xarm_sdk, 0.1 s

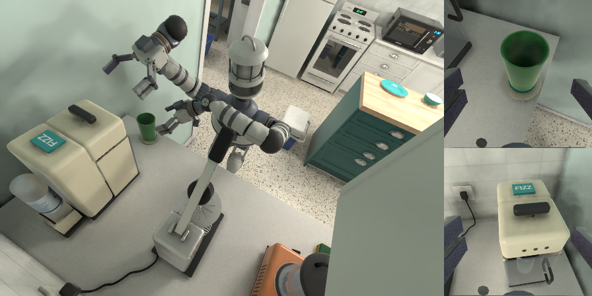R 494 -236 412, 91 -13 -40, -14 -99 0, 120. L 337 -237 145, 31 -73 -61, -92 -39 0, 120. Camera 813 171 782, -61 -16 -78, -46 87 18
right.set_servo_cartesian([494.4, -236.0, 411.9, -179.9, -66.1, -8.1])
right.set_gripper_position(848)
left.set_servo_cartesian([337.4, -237.1, 144.6, -179.9, -52.2, -67.1])
left.set_gripper_position(850)

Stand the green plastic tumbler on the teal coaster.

right.set_servo_cartesian([494.2, -236.3, 412.2, -179.9, -66.1, -8.2])
left.set_servo_cartesian([340.1, -206.2, 157.6, -180.1, -52.0, -64.7])
